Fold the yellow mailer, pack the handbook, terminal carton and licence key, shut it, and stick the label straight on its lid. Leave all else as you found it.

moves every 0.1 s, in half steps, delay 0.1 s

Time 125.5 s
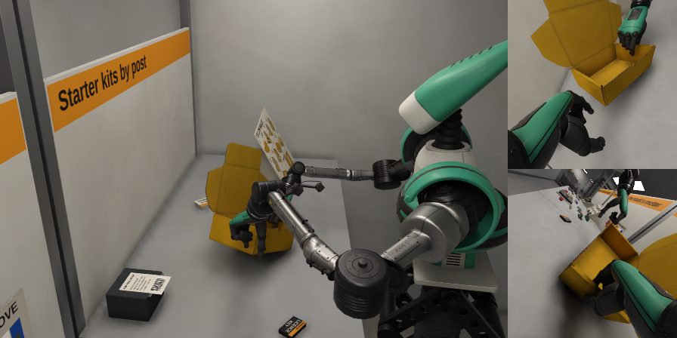C522 R516693579475594475462467414000t517536624i516557624m507546561r490543556l478542551e617663624 L498666509505600493557491418032t515486624i515421626m506457575r490460566l478461560e546628417

R500506500t500504499i500498500m500500501
R500508500t500500499i500500499
R499510498t500499500i500501500
R499512498499500498500t500498500i500501500
Ri500501500m500500501
R500512500t500499500i500501500
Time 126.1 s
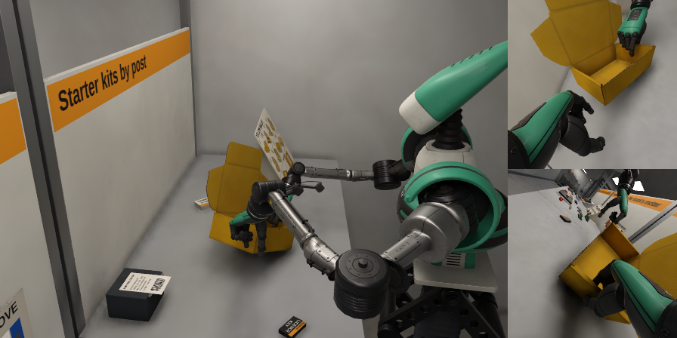C522 R516693579475594475462467414003t517534624i516559624m507546560r490543556l478542551e617663623 L498666509505600493557491418032t515486624i515421626m506457575r490460566l478461560e546628417

Rm500500503
hold
Rm500499503
Ri500499500m500499503
Rm500499503
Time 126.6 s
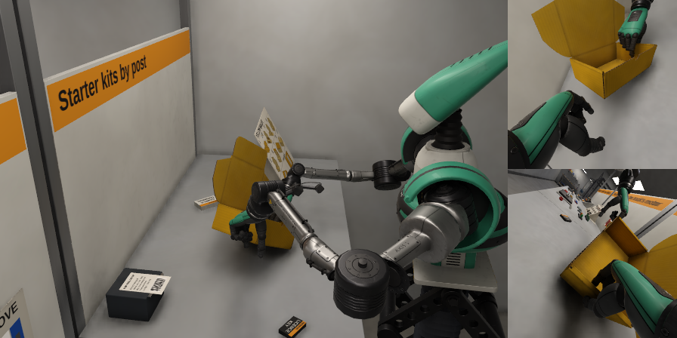C522 R516695579476594475461467414005t517533624i516560625m507545562r490543556l478542551e617663623 L498666509505600493557491418032t515486624i515421626m506457575r490460566l478461560e546628417

hold
hold
R500478500t500499500i500502500
R500460500506500499500t499492500i499509501m500499505r500500503l500499501
R498458501519502493500t498484500i499516501m499499508r500497506l501498505
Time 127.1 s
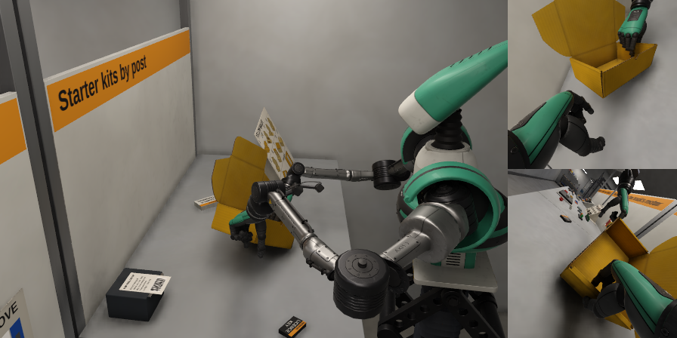C522 R516691579476594476461469413010t517528624i516562625m507545565r490543556l478542551e616662624 L498666509505600493557491418032t515486624i515421626m506457575r490460566l478461560e546628417

R499474503534504487500t498481499i499517501m499499511r500498504l500498504
R500484504543506482500t499488500m500500507r500498506l501498504
R499488505545508482500t500496500m500500502r500499505l500499504
R499488505542506484500
R500490504534506487500l500500503
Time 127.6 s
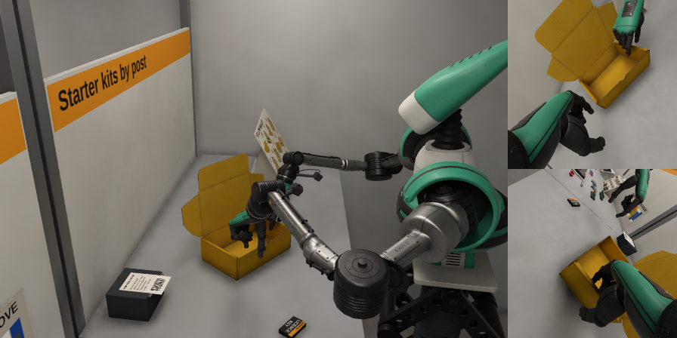C522 R516687581489599511455505411033t515513624i515578626m506544574r490540565l479539558e607655626 L498666509505600493557491418032t515486624i515421626m506457575r490460566l478461560e546628417

R501494502521504492500
hold
hold
hold
hold
R500498500
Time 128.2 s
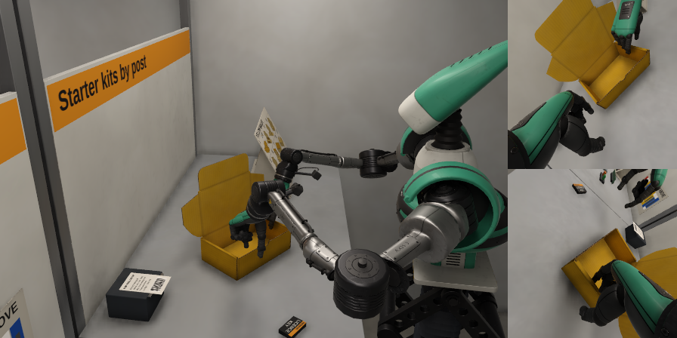C522 R517686582493598520453514413032t515514624i515578626m506544574r490540566l479539559e604654626 L498666509505600493557491418032t515486624i515421626m506457575r490460566l478461560e546628417

R502498499
hold
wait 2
R499500503500520500500
R499502503500542500500
R499504503499554498500
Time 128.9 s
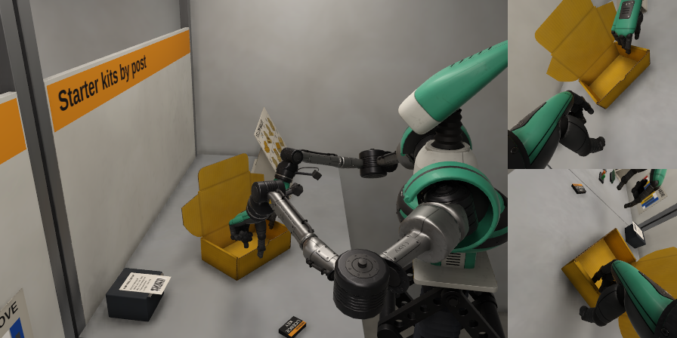C522 R517686582494598520446514417032t515514624i515578626m506544574r490540566l479539559e605654626 L498666509505600493557491418032t515486624i515421626m506457575r490460566l478461560e546628417

R499508503499550498500
R499516503500532500500
R502526499
R502530499
R502526499m500500501
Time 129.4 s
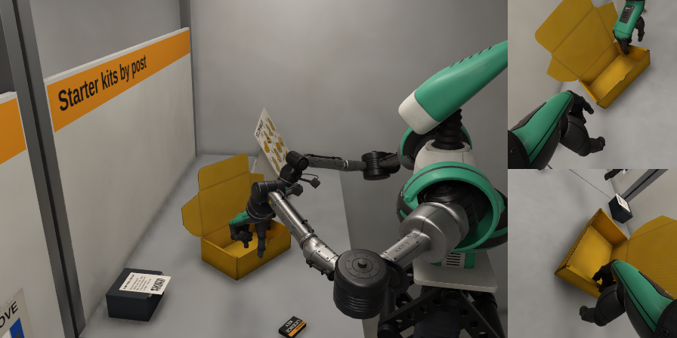C522 R517690583500598520425514436032t515514624i515578626m506544573r490540566l479539559e607656625 L498666509505600493557491418032t515486624i515421626m506457575r490460566l478461560e546628417

R504526502
hold
hold
hold
Rm500501505
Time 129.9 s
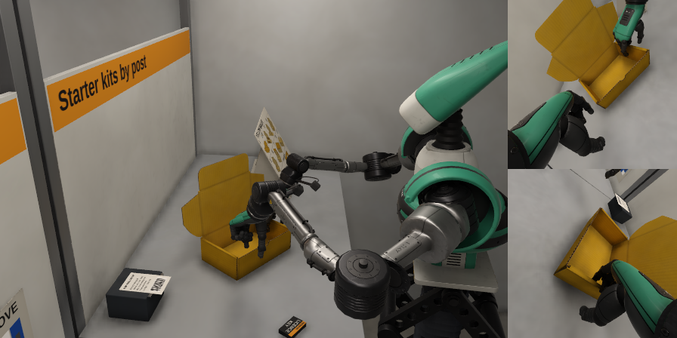C522 R516690582499598520424512436032t515514624i515578626m506543571r490540566l479539559e608656625 L498666508505600493557491418032t515486624i515421626m506457575r490460566l478461560e546628417

hold
R505514501t500505500i500494499
R503502501m500500504
R499496498501500497500t500505500i500495500
R492492495497498502500t500504500i500496500
R489492493494498506500t500504500i500496500
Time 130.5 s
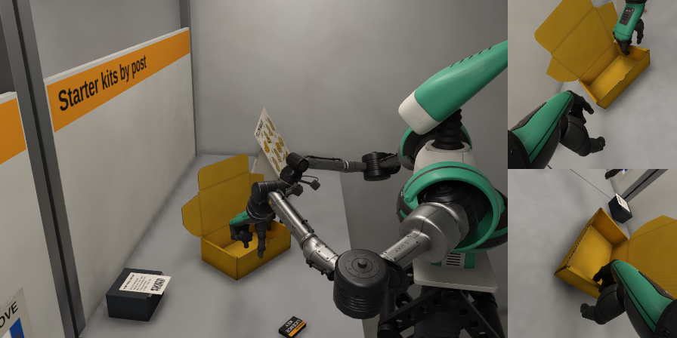C522 R516690582499598519425512436024t515519624i515572625m506543574r490540566l479539559e607656625 L498666509505600493557491418032t515486624i515421626m506457575r490460566l478461560e546628417

R486494492491498508500i500495500
R489496493492498507500t500504500i500496500
Ri500496500
Rt500504500i500495500
Rt499504500
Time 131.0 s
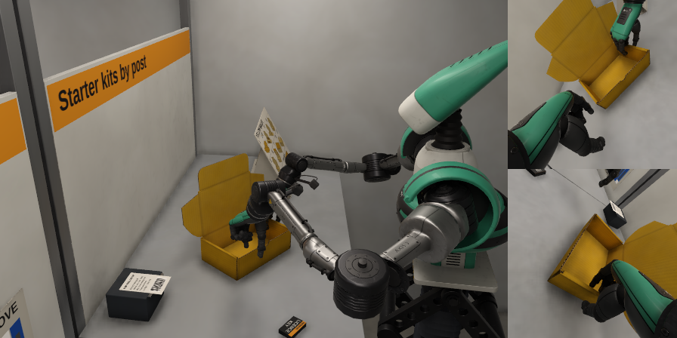C522 R513689581495599515425506434015t516524624i515566625m506543574r490540566l479539559e607657625 L498666509505600493557491418032t515486624i515421626m506457575r490460566l478461560e546628417

Rt499504500i500495500
Rt499504500i500495500
Rt500504500i500495500
Rt500504500i500495500
Rt500504500i500495500
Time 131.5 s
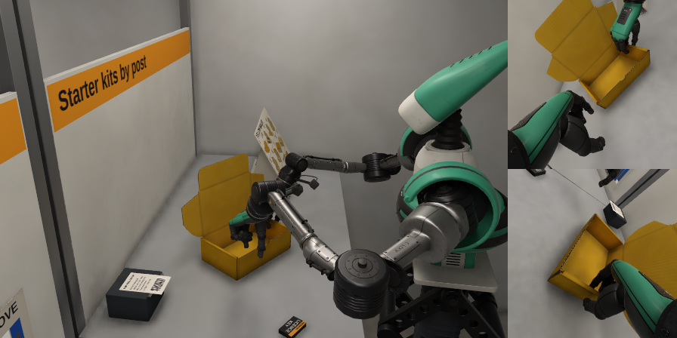C522 R513689581495599515425506434006t515530624i516559626m506543575r490540566l479539559e607657625 L498666509505600493557491418032t515486624i515421626m506457575r490460566l478461560e546628417

Rt500504500i501494500
Rt500504500i500500499
Rt500504500i500501499
Rt500505499i501492498m500500499
Rt501514495i503481494m500500497r500501498l500501498
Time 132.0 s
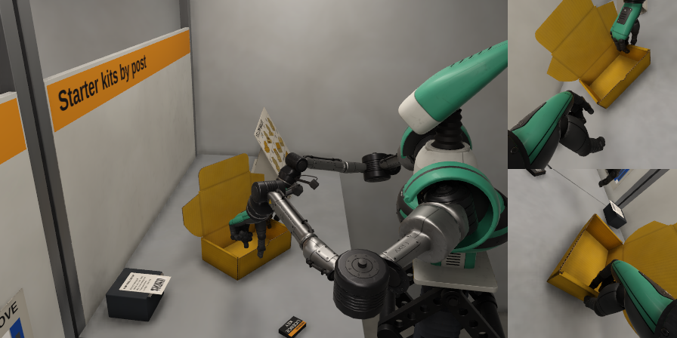C522 R513689581495599515425506434001t515535624i516557625m506543575r490540566l479539559e607657625 L498666509505600493557491418032t515486624i515421626m506457575r490460566l478461560e546628417

Rt503523490i506471487r500500497l501500497
Rt504526488i506472485m500500497l501501497
Rt503528488i505473486m500500497r500500497l501501498
R499500498500498500500m500500497r500500497l501500498 L502500499
R491500493500490500500i505474487m500500497l500500498 L508498490501500502500
R481500488500480500500m500500497r500500497l500500498 L516496484501498502500
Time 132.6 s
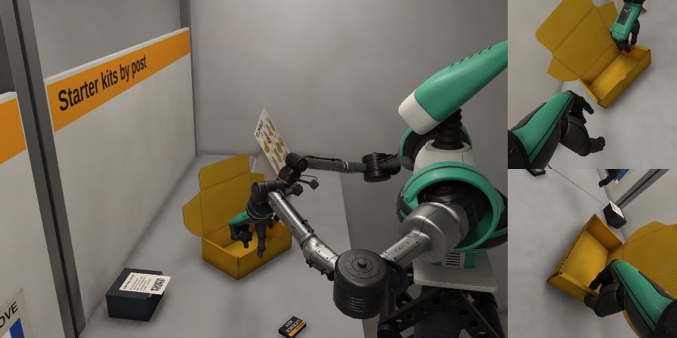C522 R513689580495599515426506433000t515534624i517553625m507543569r490540561l479540555e606657624 L498666509505600493557491418032t515486624i515421626m506457575r490460566l478461560e547628417

R476500487500472500500 L521494476503498501500
R473500486500470500500t503528488m500500497r500501497l500501498 L524496474503498501500
R475502485500470500500 L525496471503496501500
R474500483500470500500 L525494471504496502500
R474500483500470500500m500501498r499501499l500501499 L523494472
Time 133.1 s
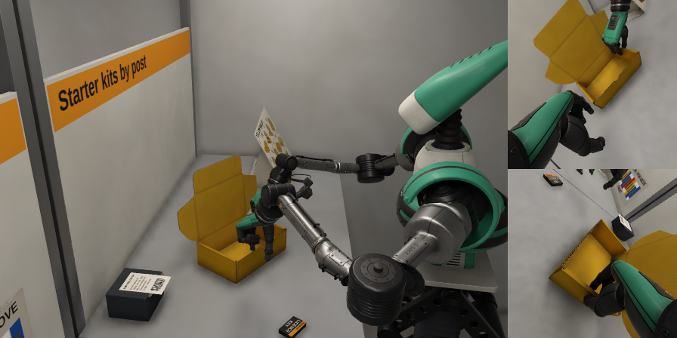C522 R507689577491599513444506418000t516534624i517553625m507543565r491541557l479541552e598656620 L503665502503600495559494419032t515486624i515421626m506457575r490460566l478461560e554626409

R472502484500472500500 L524494474503498501500
R473502481500472500500 L524496474503498501500
R473502481500470500500m500501499r500501499l500500499 L525494471503496501500
R473502479499470498500 L525494471501498502500
R471502478500470500500 L524494474501498502500
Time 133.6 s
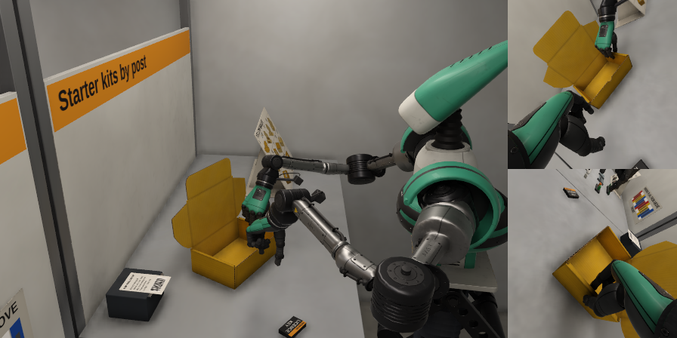C522 R500689573488599510467506406000t518534624i516553625m507545563r490542556l478542551e588654614 L509664496502600498561497421032t515486624i515421626m506457575r490460566l478461560e563622402

R471502478500472500500 L524496474503498501500
R471502478500472500500 L524496474503496501500
R472502480500472500500 L521496476503498501500
R474502480500474500500t498528488r500501500 L515496482503498501500
R484502489500484500500 L508498490
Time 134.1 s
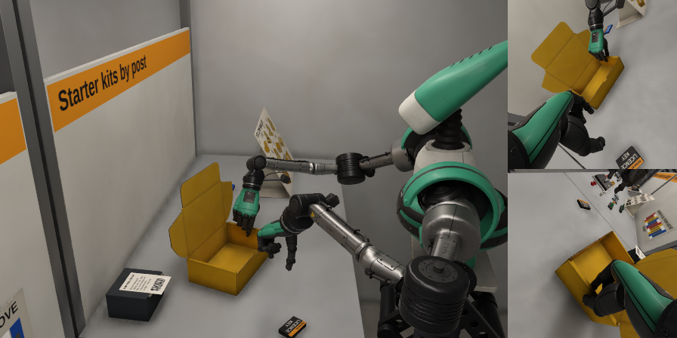C522 R492689567486599507491506401000t519534624i516553625m507545563r490542556l478542551e577649604 L515663489500600500562500422032t515486624i515421626m506457575r490460566l478461560e572617396

hold
hold
hold
R500502500500490500500 L491504505500506500500
R500502500500482500500 L484508512500512500500
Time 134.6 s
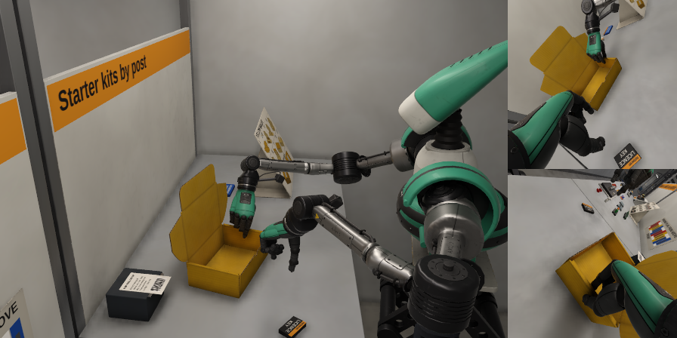C522 R491689566486599506496506400000t519535624i516553625m507545563r490543556l478542551e576648603 L516663489500600500563500422032t515486624i515421626m506457575r490460566l478461560e572617396

R498502501500476500500t496528488i505473486 L477512516500516500500
R498502501500476500500 L478514518500516500500
R501504502500476500500 L478514518500514500500
R501502502500476500500 L478512518500514500500
R501502502502474499500t494527488i506472485 L477512516501516502500
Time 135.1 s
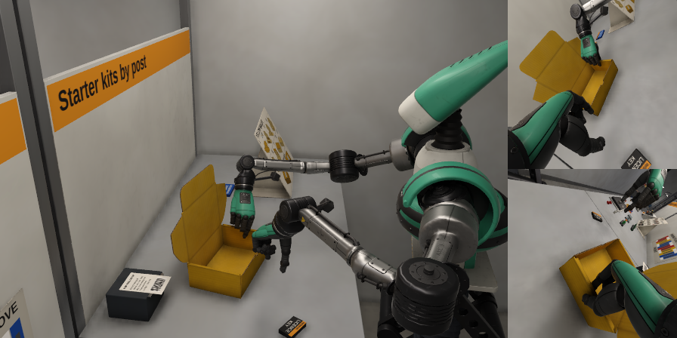C522 R491688566485599503516505401000t520535624i516553626m507545563r490543556l478542551e572644599 L511666493500600500552500415032t515486624i515421626m506457575r490460566l478461560e565621400

R500504500502474499500 L479512515501516502500
R500504500500476500500 L479512515500514500500
R501502502500480500500 L483510515500512500500
R499502503500486500500t493527488 L489506509500508500500
L496502505
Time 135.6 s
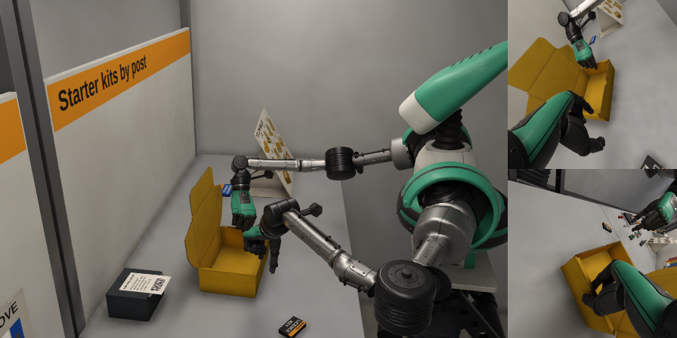C522 R491688566484599500535505406000t520535624i516553626m507545563r490543556l478542551e568640594 L506669497500600500541500409032t515486624i515421626m506457575r490460566l478461560e560625404

hold
R501502502502500499500t492527488i506471485
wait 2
Rt494520492i504477489
Rt497507498i501492497
Rt500499500i500501500
Rt500499500i500501500
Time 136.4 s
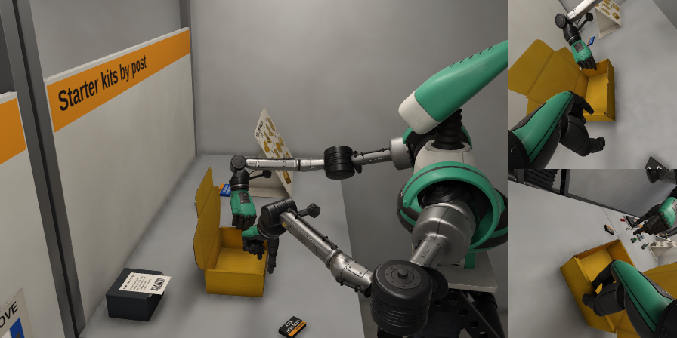C522 R491688566485599500537506407001t520534624i516555626m507545563r490543556l478542551e567640593 L505669497500600500540500409032t515486624i515421626m506457575r490460566l478461560e560625404

Rt500498500i500502500
R500502500t499498500i500502500
Rt498495500i499507499m500500502r500499501l500499501
Rt497489500i499514499m500501504r500500503
Rt497485500i499517499m500499505r500498506l501498505
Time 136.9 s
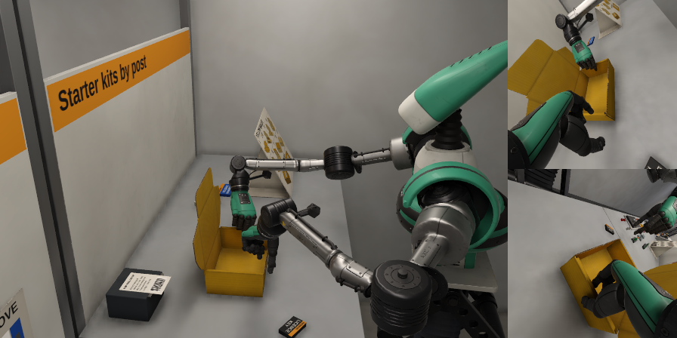C522 R491689566485599500537506407011t518528624i516562625m507546565r490542557l478541552e567640593 L505669497500600500540500409032t515486624i515421626m506457575r490460566l478461560e560625404

Rt497484500i499517500m500498507r500499504l501499504
Rt498490500r500497504
Rt498497500m500499505r500498503l500500502
Rr500499503
Rm500500502l500500502
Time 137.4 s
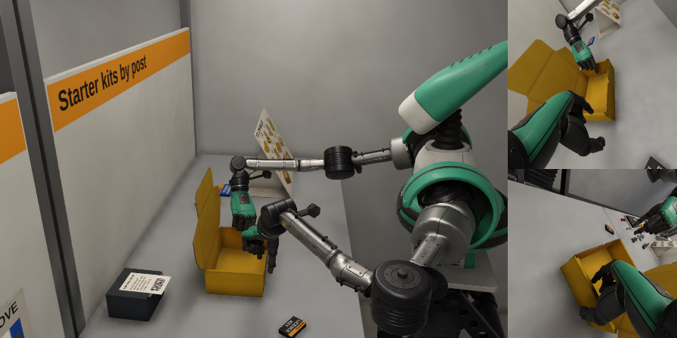C522 R491689566485599500536506407032t515514624i514579625m507543573r490540564l478539557e567640593 L505669497500600500540500409032t515486624i515421626m506457575r490460566l478461560e560625404

R500496500r500500502l500500502
R500474500r500500502
R501448502l500500502
R503428510501504502500
R509426523501512502500l501500501
R522442564503530505500e543508579
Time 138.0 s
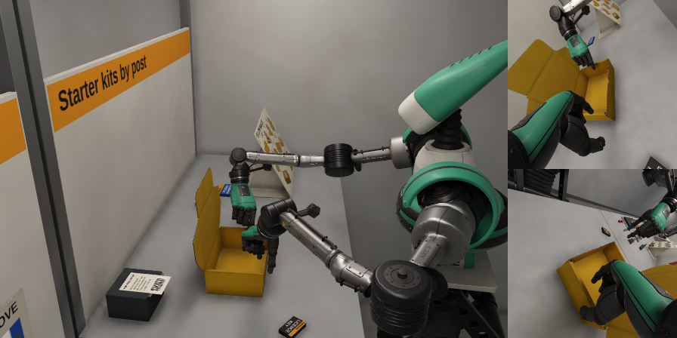C522 R491678567484599501535507406032t515514624i514579625m507543574r490540566l478539559e569638598 L505669497500600500540500409032t515486624i515421626m506457575r490460566l478461560e560625404

R535466605505548509500e574526609
R546486633509558511500
R550494638509562511500
R548494636510562513500
R547494635510562513500
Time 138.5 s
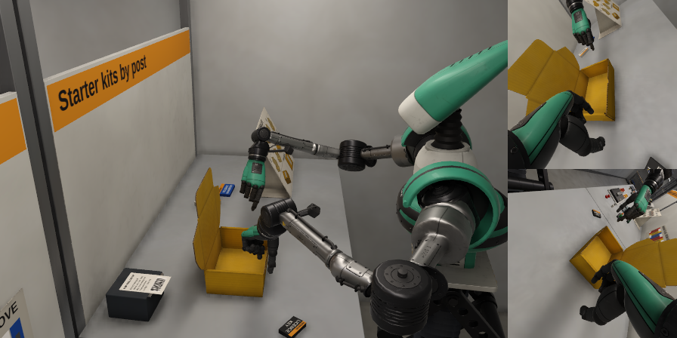C522 R501672596479597515490514401032t515514624i514579625m507543574r490540566l479539560e591644623 L505669497500600500540500408032t515486624i515421626m506457575r490460566l478461560e560625404

R547494635510562513500
R546496636509562511500
R546496636509560511500e593478547
R544496630509558511500
R535494605508548509500
